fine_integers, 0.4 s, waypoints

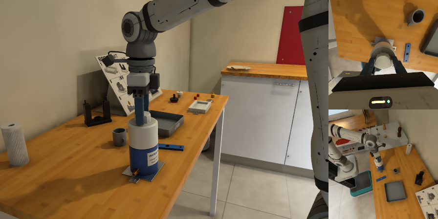R 478 -211 167, 0 0 -100, 14 -99 0, 54. Camera 265 350 395, 25 -91 -33, -97 -26 0
47807,-21068,16693,-31308,-2204,-42,5373

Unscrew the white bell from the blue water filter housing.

47819,-21066,16696,-31306,-2275,-38,1373
